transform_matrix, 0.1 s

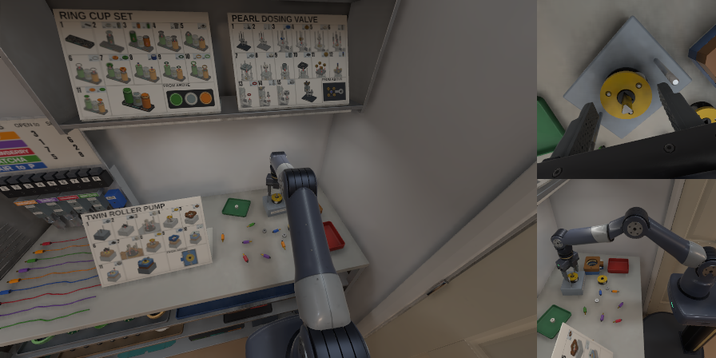R 710 -55 106, -1 0 -100, -41 -91 1, 70. Base. Camera 27 136 774, 77 -16 -62, -20 -98 0
matrix: 0.913 -0.408 -0.009 0.710 -0.408 -0.913 -0.003 -0.055 -0.007 0.007 -1.000 0.106; gripper: 0.070
base: 0.000 0.000 0.000

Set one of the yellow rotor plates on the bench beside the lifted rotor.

matrix: 0.913 -0.408 -0.007 0.710 -0.408 -0.913 -0.003 -0.055 -0.005 0.006 -1.000 0.094
